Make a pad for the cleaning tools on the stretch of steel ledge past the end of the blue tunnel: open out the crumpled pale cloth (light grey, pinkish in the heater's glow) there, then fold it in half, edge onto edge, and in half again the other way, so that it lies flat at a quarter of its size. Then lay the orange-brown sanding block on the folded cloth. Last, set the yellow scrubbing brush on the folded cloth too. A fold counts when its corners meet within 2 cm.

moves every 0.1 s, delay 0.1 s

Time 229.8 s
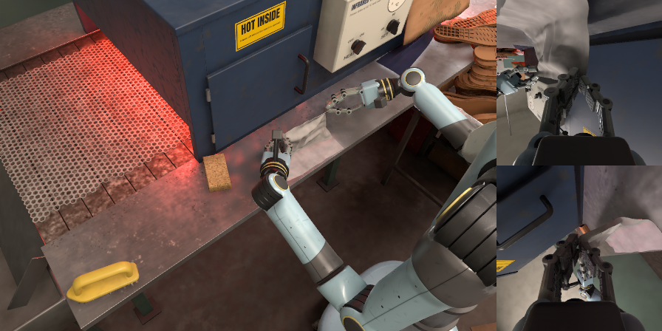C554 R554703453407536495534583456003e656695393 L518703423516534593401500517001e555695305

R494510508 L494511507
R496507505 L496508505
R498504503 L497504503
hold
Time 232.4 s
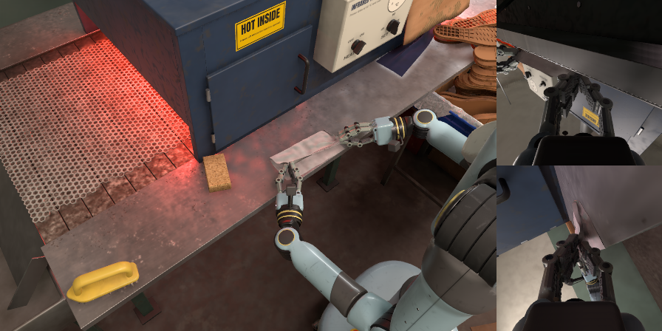C554 R565722439403526500525592469003e669697377 L525721413504497600400500504001e569696296

R503509497503500502500 L502506497504498500500
R502505498 L501504498503499500500
R501503499
hold
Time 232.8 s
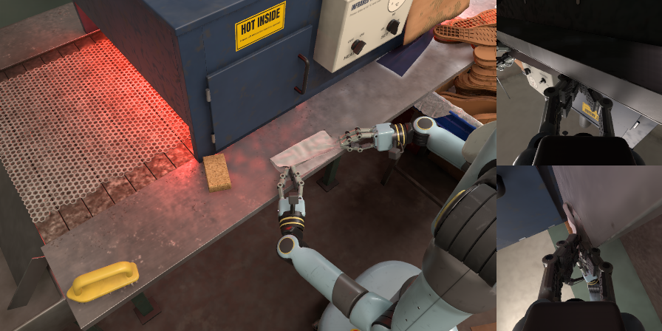C554 R566725438403523501522593472003e670697376 L526723412502491600400500502001e570696298

hold
L500500499
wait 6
L501501498
L502502496
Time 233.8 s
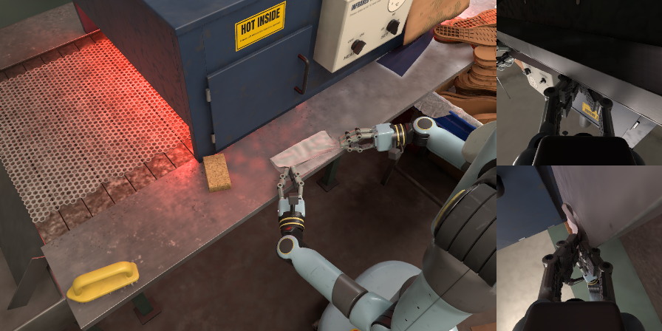C554 R566725438403524501522593472003e670697376 L526723412502491600400500502001e570696298

L502502495
L502503496500500500515
L501503497500500500507
L500503498499500501510
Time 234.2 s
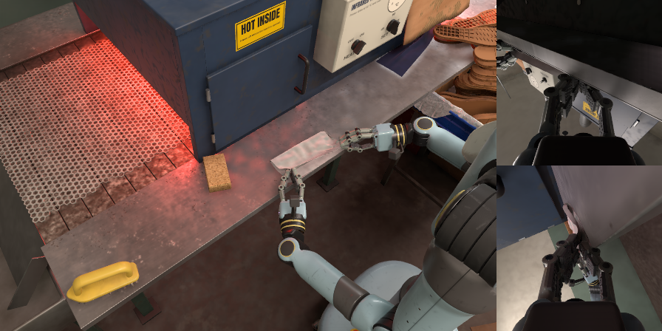C554 R566725438403523501522593472003e670697376 L526724411502491600400500502004e570696297

L500503497499500500500
L500503495500500499505
L501502490
L501501484499500500506
